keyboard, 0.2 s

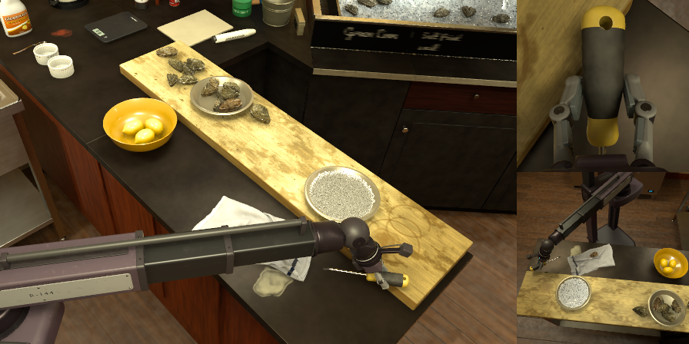R 387 1054 661, 56 82 -8, -13 0 -99, 32. Camera 1093, 5 72 69, 100 -6 0

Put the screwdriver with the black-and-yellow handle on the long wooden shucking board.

> d29 w31 q1 x16
